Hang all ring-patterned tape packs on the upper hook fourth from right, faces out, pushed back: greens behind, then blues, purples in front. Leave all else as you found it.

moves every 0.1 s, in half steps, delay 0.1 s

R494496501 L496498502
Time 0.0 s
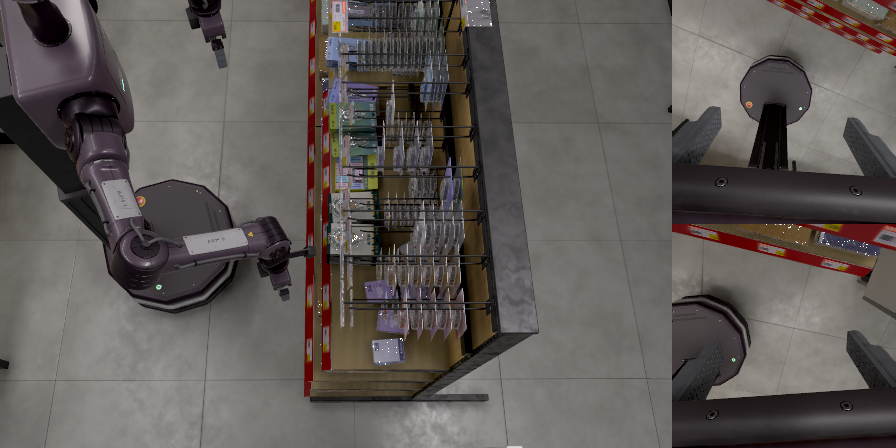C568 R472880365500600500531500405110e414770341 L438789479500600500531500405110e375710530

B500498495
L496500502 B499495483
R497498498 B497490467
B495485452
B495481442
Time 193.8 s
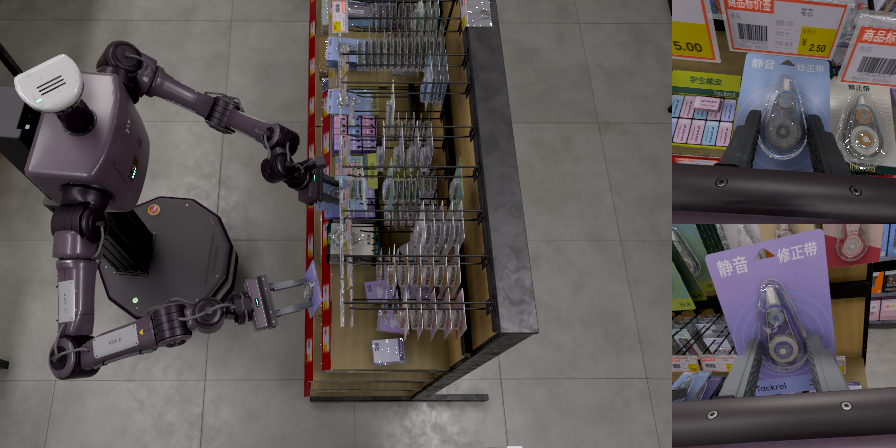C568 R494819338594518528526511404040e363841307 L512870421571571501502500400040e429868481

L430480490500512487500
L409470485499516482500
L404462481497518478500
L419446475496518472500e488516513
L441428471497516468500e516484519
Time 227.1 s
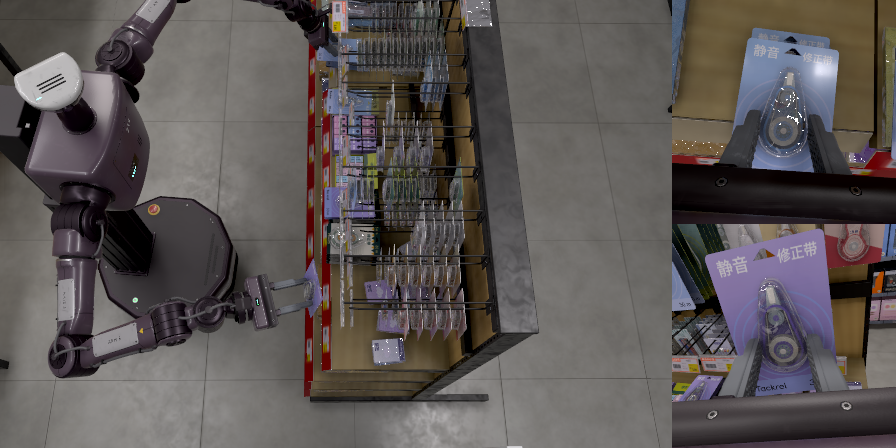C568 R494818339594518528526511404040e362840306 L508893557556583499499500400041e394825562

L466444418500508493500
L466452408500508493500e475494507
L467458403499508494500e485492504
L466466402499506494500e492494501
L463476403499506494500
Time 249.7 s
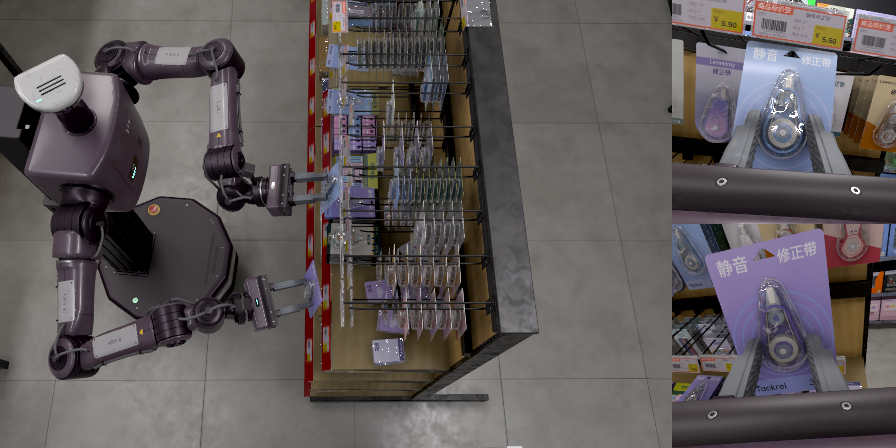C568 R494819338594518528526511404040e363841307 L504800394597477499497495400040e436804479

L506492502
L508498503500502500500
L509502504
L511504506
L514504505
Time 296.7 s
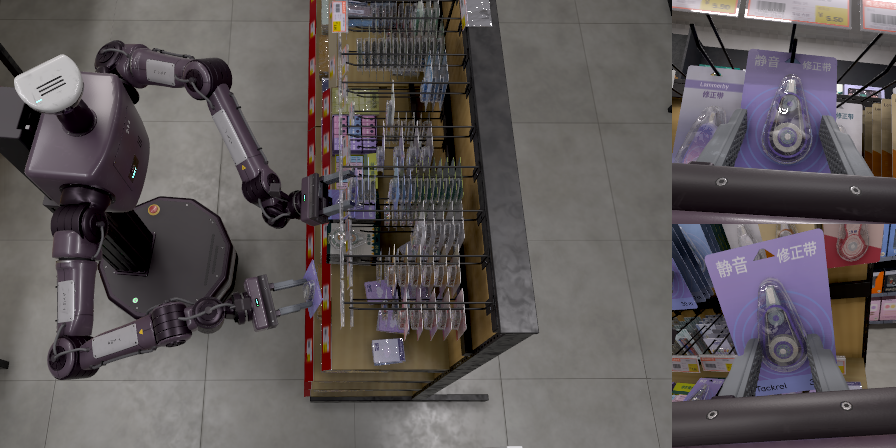C568 R494818338594518528526511404040e362840306 L517803394579438501500499400064e430800464

L493502502
L471518506
L448538509500500503500
L444550511500502513500
L452554514502504524500
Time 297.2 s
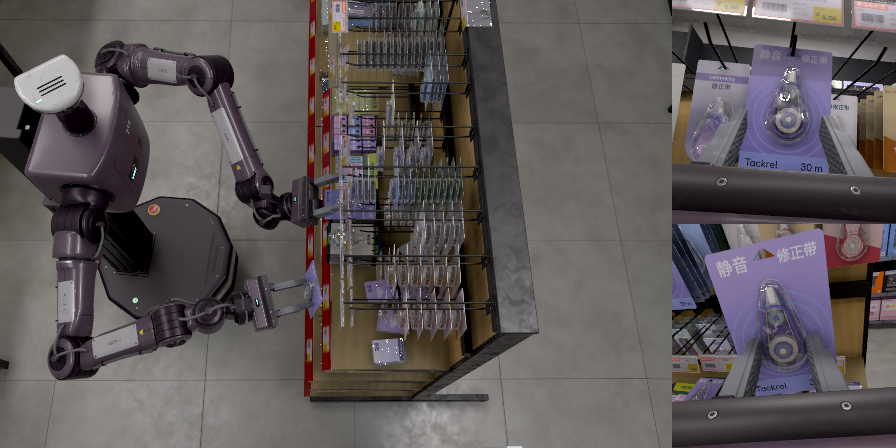C568 R494819338594518528526511404040e362840306 L509811395582442500500500400064e432800469

L467548518502506531500
L482540521504506535500
L486538522504508535500
L486538522503508537500
L485538521504506538500
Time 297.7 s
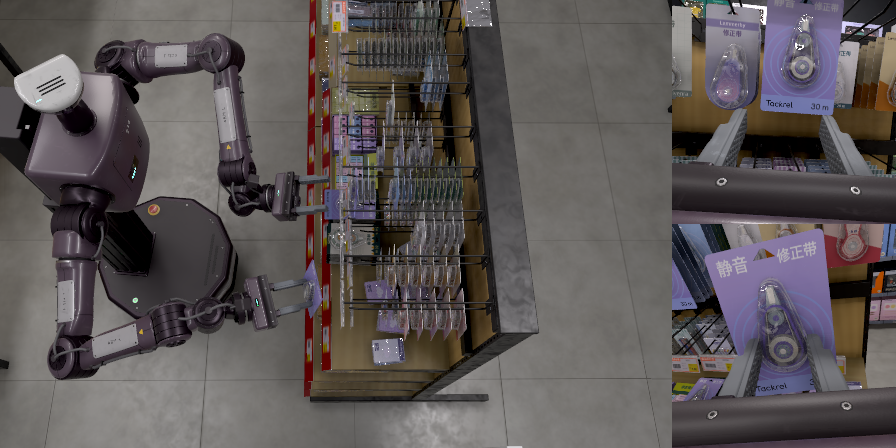C568 R494819338594518528526511404040e362840306 L503824400597476492492502400064e438805487

L482538521504506538500
L482538521503508537500
L483538522503508537500e509586542
L485540521503506537500
L485542521503504537500
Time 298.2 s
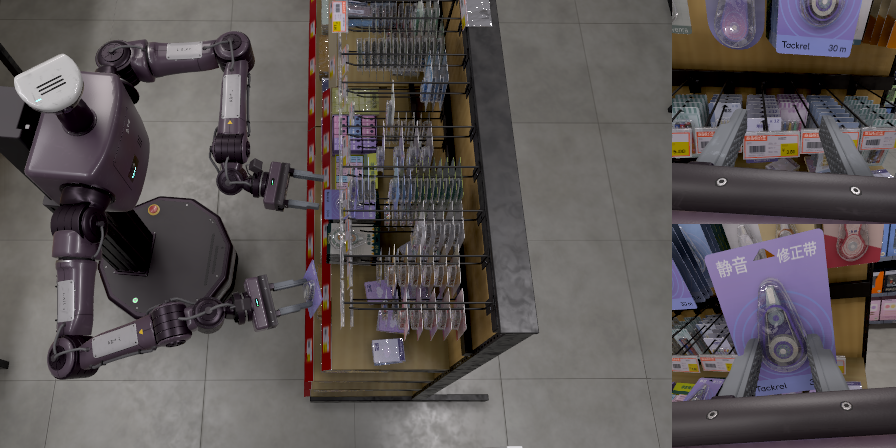C568 R494818338594518528526511404040e362840306 L499836406598512485485501401064e441829500

L485546524503502537500
L487548525503500537500
L490550527503498537500
L491554528503494537500
L493560530503492537500
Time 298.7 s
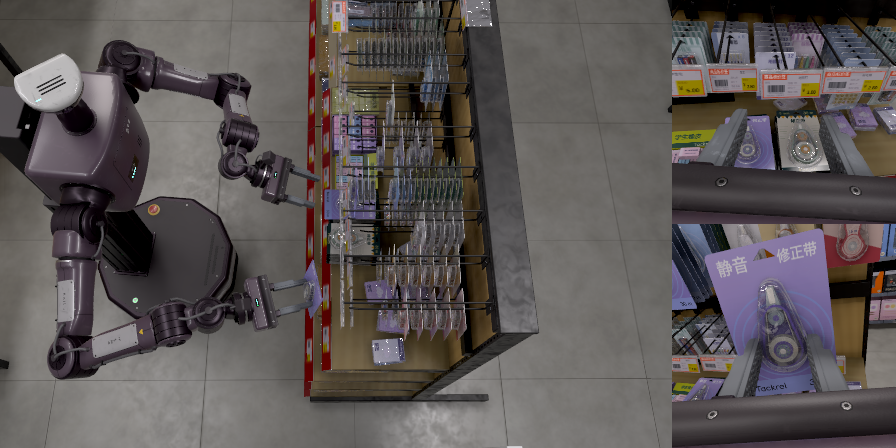C568 R494819338594518528526511404040e362840306 L496849412589543486485499401064e431865490

L496564529501488536500
L499566532502486534500
L505568531503484532500e467522448
L523572527503484530500
L542568524503488527500
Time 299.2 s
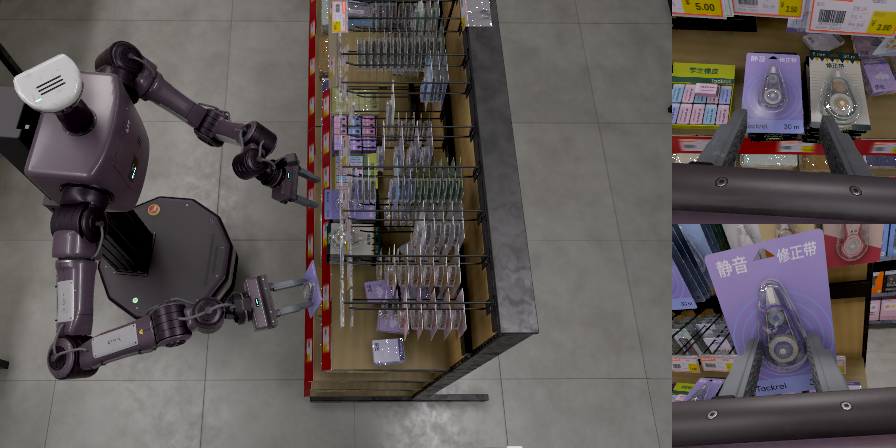C568 R494819338594518528526511404040e362840306 L499868419571570498498499400064e420877475

L551548518501494516500
L546528509501498506500
L526510505500498500500
hold
hold
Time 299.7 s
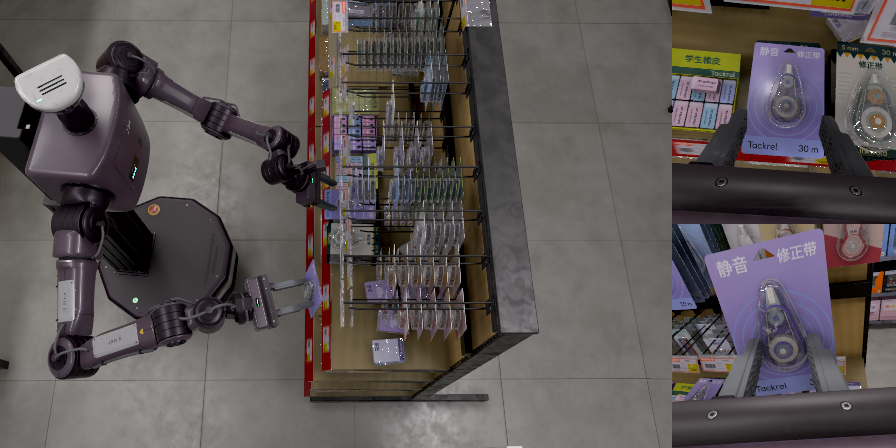C568 R494819338594518528526511404040e362840306 L509876422566575501502500400064e425872479

L497496500
L502500501
L514514501500500497500
L527528500499500494500
L530532503
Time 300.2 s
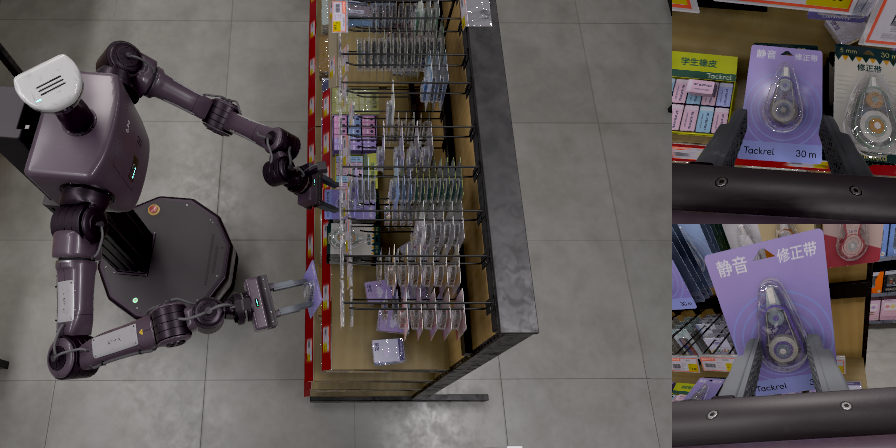C568 R494819338594518528526511404040e362840306 L513881421568574501502500400064e428869483

L525528503500502497500
L518522503
L513518502498500499500
L506508502
hold
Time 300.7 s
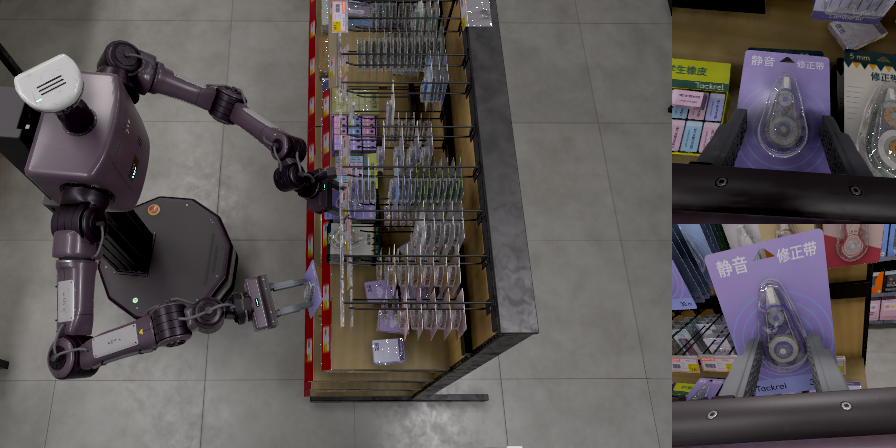C568 R494819338594518528526511404040e362840306 L517886421568573500501499400064e431866488

hold
L496498502500500500469
hold
hold
hold
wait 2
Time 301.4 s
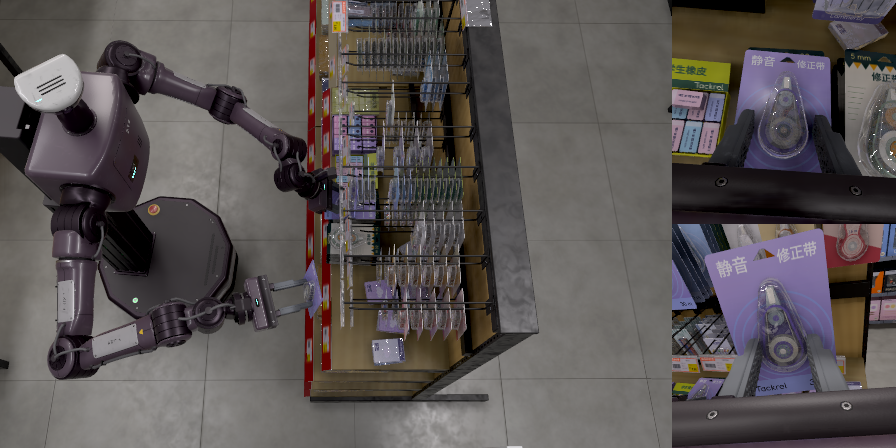C568 R494819338594518528526511404040e362840306 L517886421568573500501499400041e431866488

L496494502
L490476503
L482460501
L474460501
L473468503
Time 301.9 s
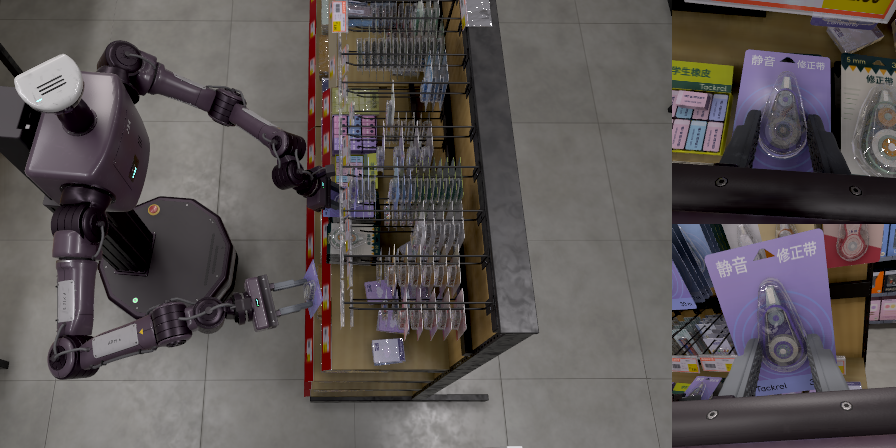C568 R494819338594518528526511404040e362840306 L515880421568573500501499400040e429868485

L483482502
hold
hold
hold
L496496502
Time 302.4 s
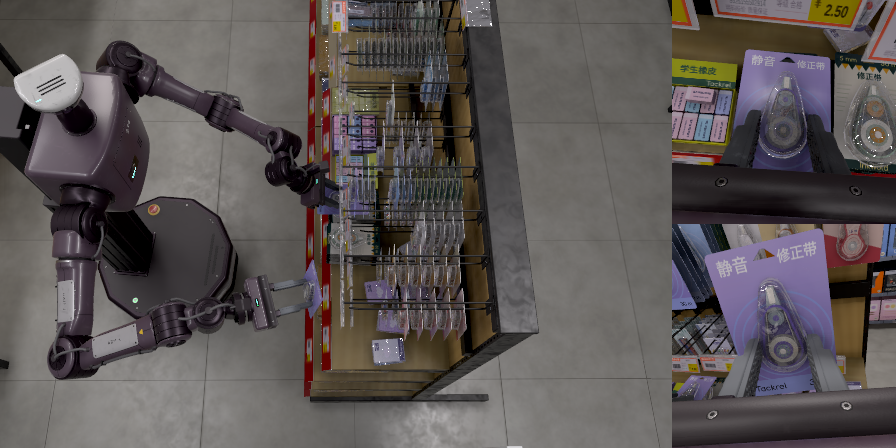C568 R494819338594518528526511404040e362840306 L512877421568573500501499400040e428869483

L480492500500502497500
L454486495499508492500
L428478489500512487500
L412472487499514484500
L412460482498516479500e472532501
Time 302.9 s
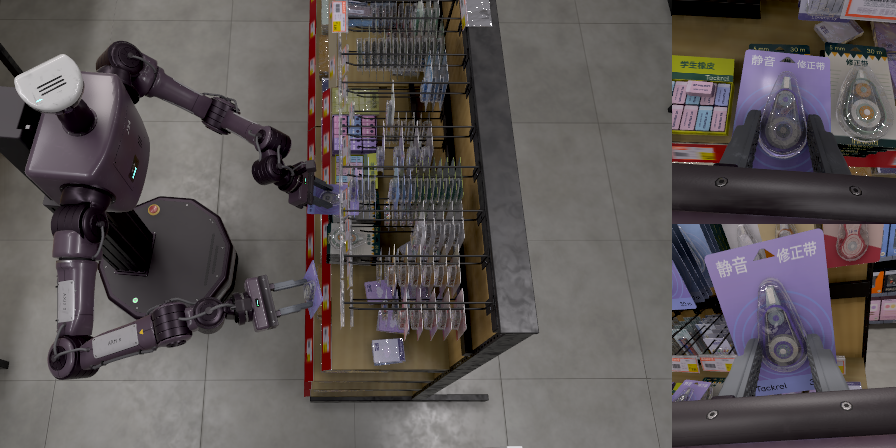C568 R494818338594518528526511404040e362840306 L498873419574567494493499400040e421878484

L422444477499516474500e486514505
L443426475497514473500e509492512
L469410475495512469500e534464518
L489404474495508466500
L503412475495504466500
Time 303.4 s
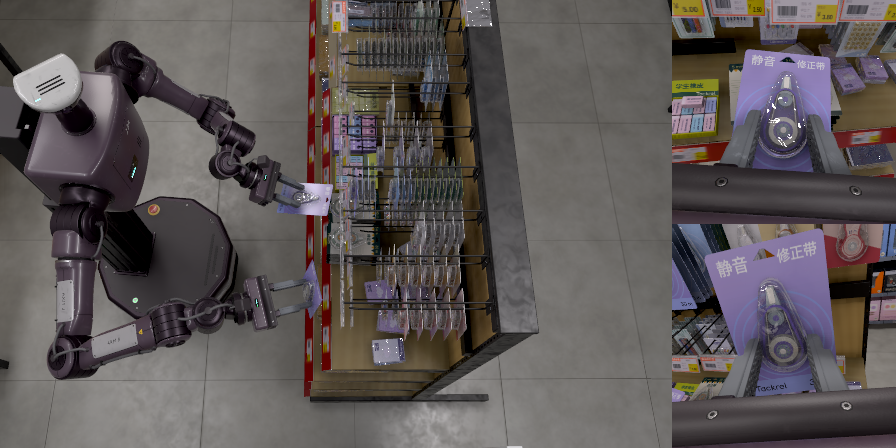C568 R494819338594518528526511404040e362840306 L486855412587546483481499402040e426873488

L508420479493500465500
L509428484493498465500
L511436486495496466500
L514442485495494466500
L515446486495494466500
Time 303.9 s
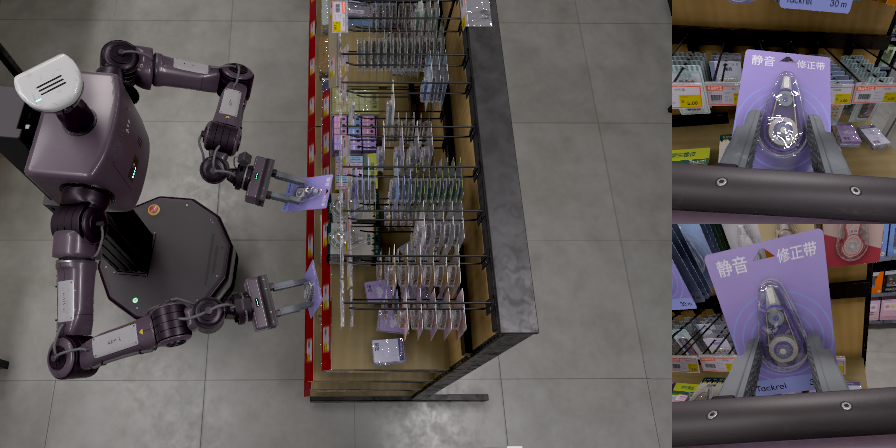C568 R494818338594518528526511404040e362840306 L489834406598511484484501401040e440840497

L514446488495494466500
L514448488497492468500
L512450487497492468500
L512452487495492466500
L512450487496492465500
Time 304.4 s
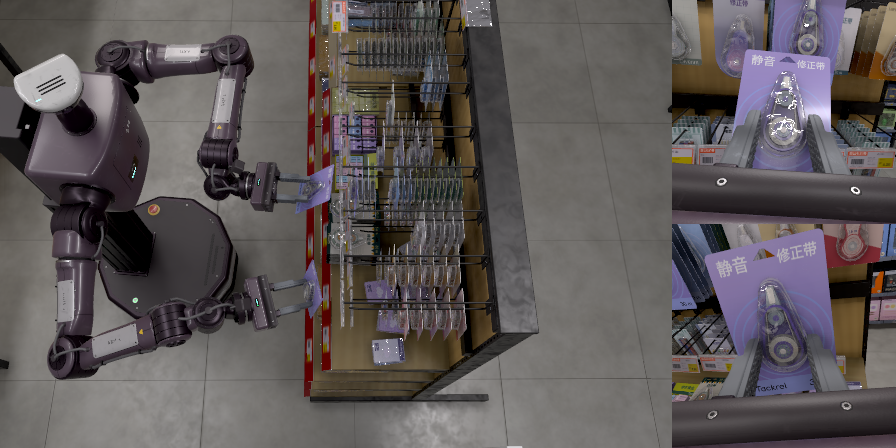C568 R494819338594518528526511404040e362840306 L494821402598482491491500400040e440813490

L518444483495494469500
L525434479497496478500
L528436479498498486500
L525448483
L516466489
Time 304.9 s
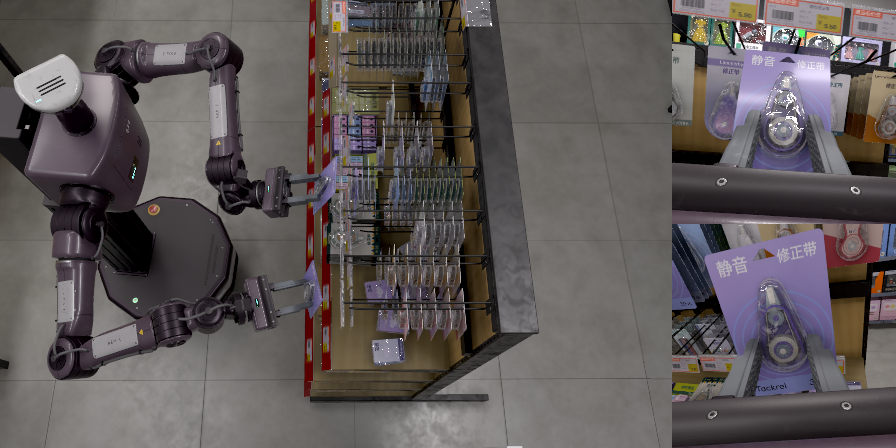C568 R494819338594518528526511404040e362840306 L501805396592460496496499400040e435799480

L504484498
hold
L498500503
hold
L499496502
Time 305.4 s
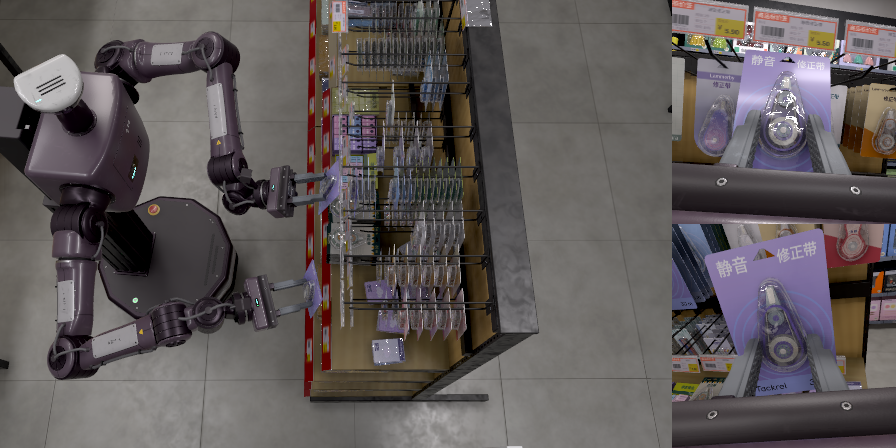C568 R494819338594518528526511404040e362840306 L502803395592461496495499400040e434798479

L503488500
L504482498e492490481
L502480497e492490481
L502486497
L507496500
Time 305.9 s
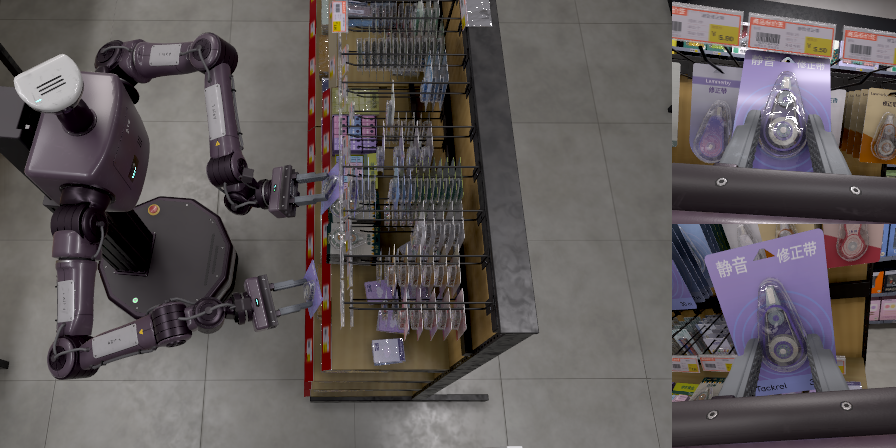C568 R494819338594518528526511404040e362840306 L504799393592461496495499400040e433796477

L512504504
L514506505
L512506504
L512506504
L509504504
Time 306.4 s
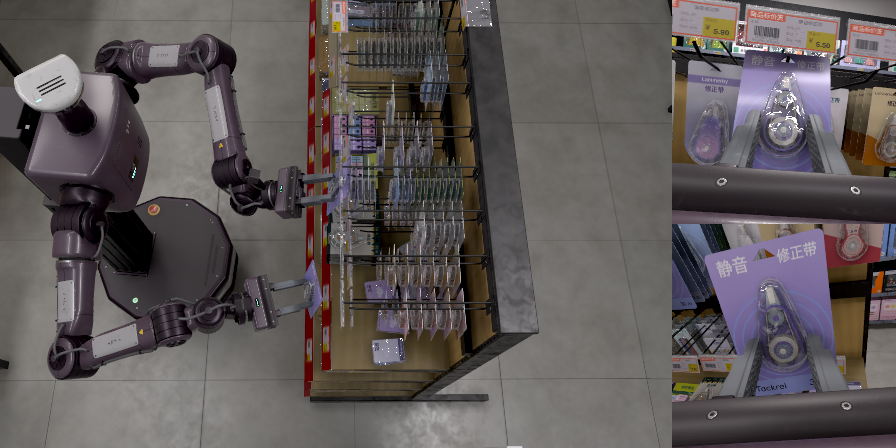C568 R494819338594518528526511404040e362840306 L508801393592461496495499400040e433796476

hold
hold
hold
L501500506499498494500
L505502506498498489500
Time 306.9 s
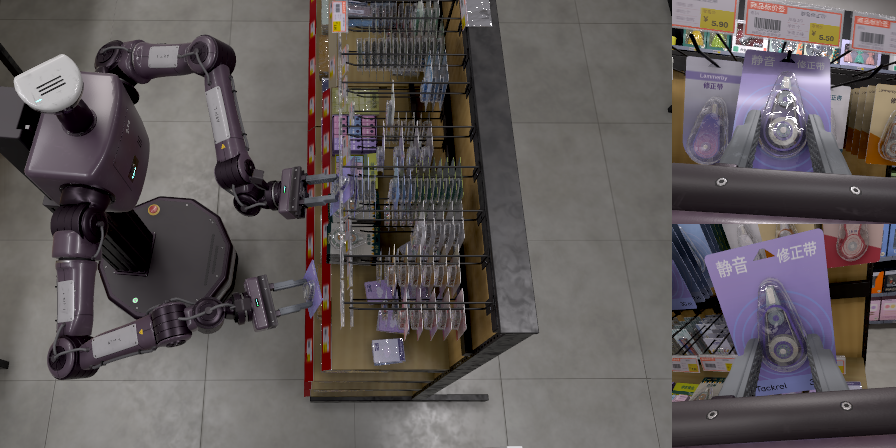C568 R494819338594518528526511404040e362840306 L509801394591459497496499400040e432796475

L508504506500498487500
L510502507501496488500
L511502508498496489500
L512502507498498489500
L515504506498496489500e495514479
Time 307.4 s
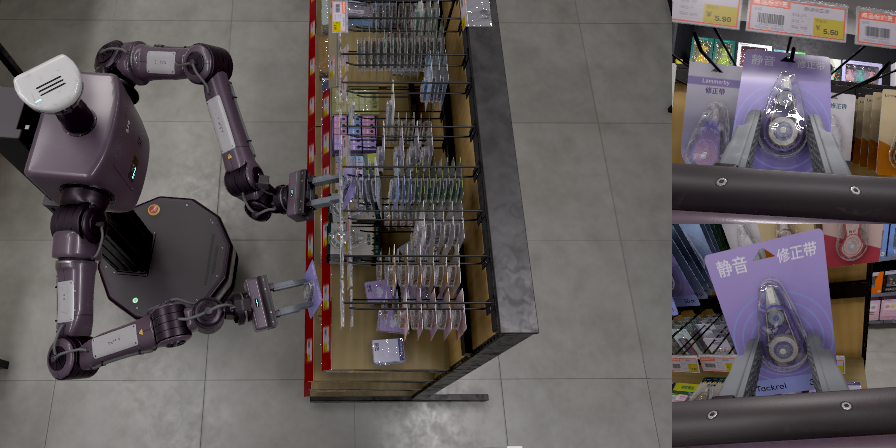C568 R494819338594518528526511404040e362840306 L513802394585447498498499400040e431796470

L518502506498496489500e501518478
L518502506500496490500
L515502506499496492524
L508500506
L501500506498500499500
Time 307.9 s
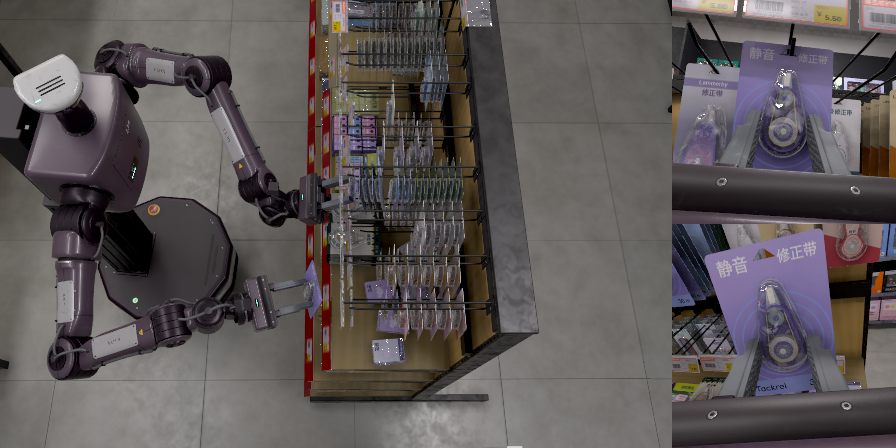C568 R494819338594518528526511404040e362840306 L517803394581441500500500400047e430799465

hold
hold
hold
L492502501
L470518503
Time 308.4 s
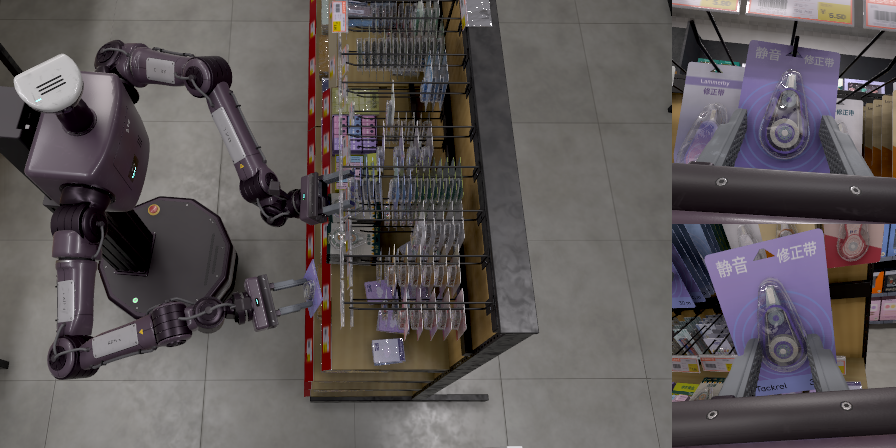C568 R494819338594518528526511404040e362840306 L517804394581441500500499400064e431799465

L450536510500500503500
L445544534502506511500
R496496509 L454540563503512520500
R499492539500504503500e517496500 L468530583504516525500
R500490570501508506500e544502505 L479522592506518529500
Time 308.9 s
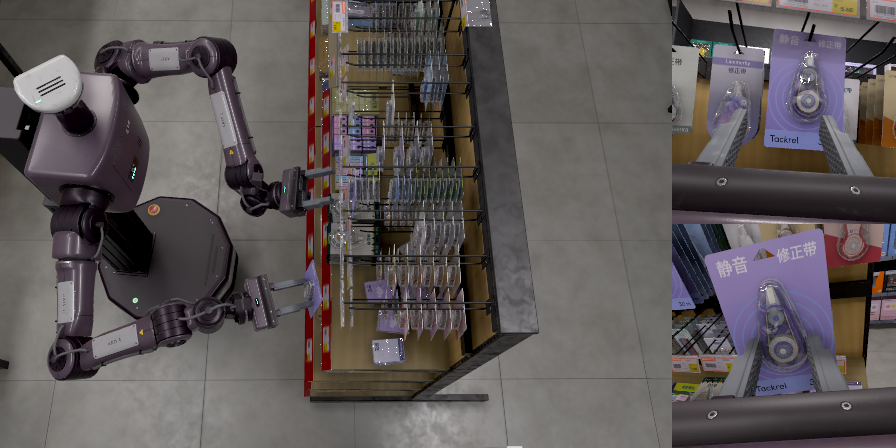C568 R494818341594519527525512404040e364839306 L505814405588453492492501400064e433794483

R502490591500510507500 L484520592507518530500
R502490601498510509500 L484522592506520532500
R504486605498510509500 L484520592506520532500e439436599
R505484608498510509500 L482518594508518533500e426444602
R506486609498510509500 L481518596508518533500e421462606
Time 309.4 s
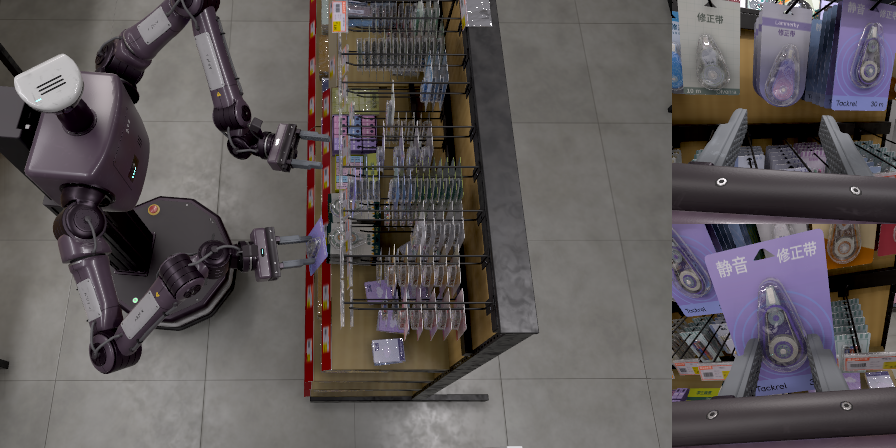C568 R496816368595527518515513402040e390844314 L501820431595482473473503404064e419777513

R507484608498510506500e607470560 L480520594506518532500e424494616
R514470595498508506500e588438553 L480516577504516525500e442522609
R521456575499506504500e567416544 L485510554502512517500e462538589
R524452548e541420533 L491506526503508510500e481528548
R521456525e518440519
